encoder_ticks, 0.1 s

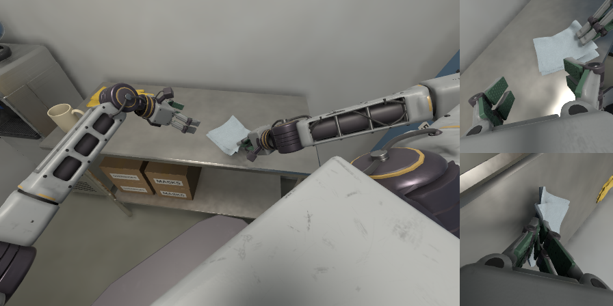R joints 43 105 -78 142 15 -38 -10, 436 -389 841, 70 0 -71, 71 1 70, 3. L joints 62 2 -64 70 -99 60 -37, 600 -254 919, 1 -75 -67, -100 -1 0, 100. Torso joints 291. Camera 86 -50 1372, 50 -39 -77, -61 -79 0
2536,3242,1156,3664,2222,1618,1937,3,2758,2071,1325,2841,926,2735,1632,100,291

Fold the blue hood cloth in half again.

2537,3244,1158,3666,2222,1617,1937,22,2758,2071,1325,2841,926,2735,1632,100,291
